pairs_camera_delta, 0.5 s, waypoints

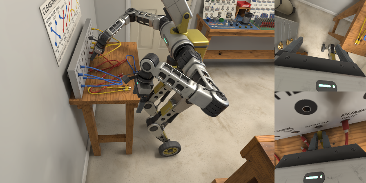R -345 -256 1330, -60 61 52, -7 -69 72, 16. L -1 42 797, -24 73 65, -15 -68 71, 110. Base. Camera 1590, 4 -73 -69

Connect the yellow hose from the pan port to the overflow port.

R: position x=-17 y=+0 z=-2 rotation rx=+0.0 ry=+0.0 rz=+0.1 grip=-16 | L: position x=+0 y=+0 z=+0 | base forward=+0 left=+0 turn_left=+0.0
